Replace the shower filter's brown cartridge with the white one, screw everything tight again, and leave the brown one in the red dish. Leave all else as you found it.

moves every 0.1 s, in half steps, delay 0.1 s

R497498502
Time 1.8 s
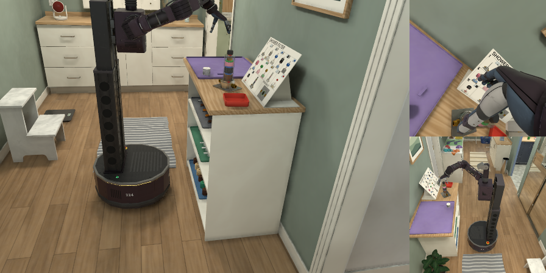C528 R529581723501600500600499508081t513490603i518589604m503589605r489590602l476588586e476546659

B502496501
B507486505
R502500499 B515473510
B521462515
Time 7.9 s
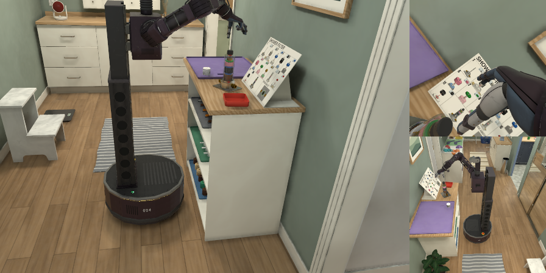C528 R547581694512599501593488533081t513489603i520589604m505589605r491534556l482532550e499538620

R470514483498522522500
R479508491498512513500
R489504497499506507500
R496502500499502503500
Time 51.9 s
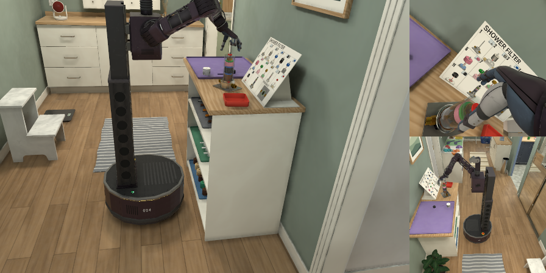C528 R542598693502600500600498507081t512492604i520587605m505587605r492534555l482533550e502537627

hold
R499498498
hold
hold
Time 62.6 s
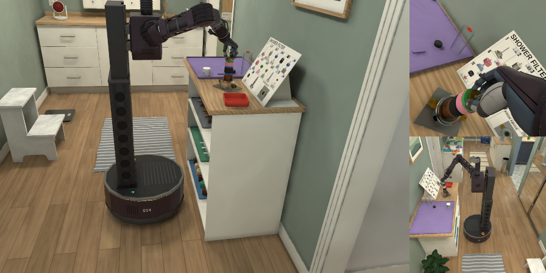C528 R542610692501600500576500565020t517525603i520556605m503558605r492533550l483533545e501549614

R501498497503412501500t494507499i499497500m502492498r500500498l500500498
R501500497501410502500i499498500m501492498r500501498l500501498
R501500497501402502500t498514496i499495499m500488496l500501499
R502500499500392500500e537550534
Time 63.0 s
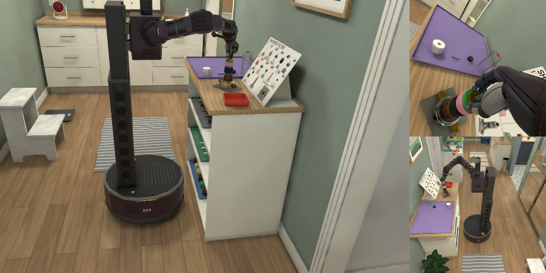C528 R541610692501600500523500597023t513522605i520557605m505559606r492534548l482534543e504558613

R502500499501382502500t499513496i499495499r500501499
R503500501501388502500t499508498i499497499m500492497r500501500e544526570
R501500502501432502500t499502500i500499500m500498500r499500500
R499500503501490502500t499498500i500502500m500502500r500499500
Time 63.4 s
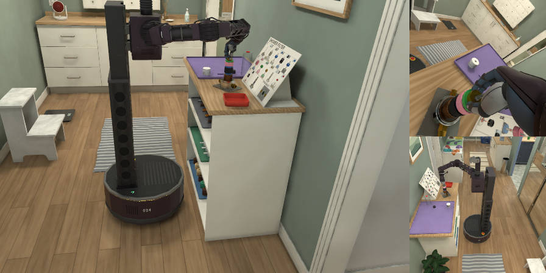C528 R540610692500600501451499587023t515523604i520557605m505559605r492535547l482535543e511563623

R499500503498556501500t498497500i500504500m500504500
R499500503498602501500t498493500i500507500m500507500r500500501e460476437
R497498502500616500500t499491500i500509500m500508500r500500503l500499503
R496498505502612499500t499494500i500508500m500508500r500499503e457444460
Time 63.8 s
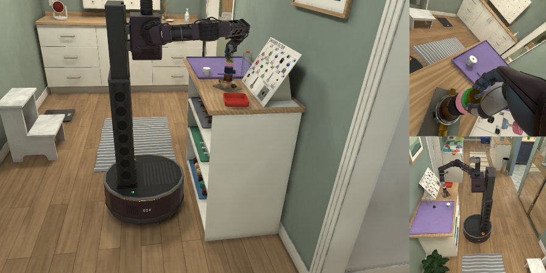C528 R541610692500600500491500600032t513518605i520562605m505564605r492534548l482535543e506559614

R497498506502602499500i500503500r500500505l500498505
R498496505502592499500i500499500m500499500r500500504l500500503
R497498504501588502500m500496500e491470505
R497500504501592502500r500500502l500500501e508506507
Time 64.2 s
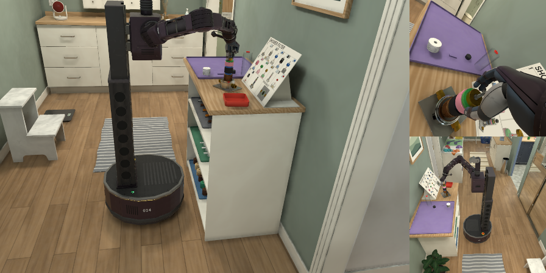C528 R542610692501600500556500583042t513513605i520566605m505569605r492534553l482534548e501548613

R501500502500602500500r500500502l500500501
R504498503501612497500l501499502
R501496506499620498500e529458585
R499498507499626498500e519424620
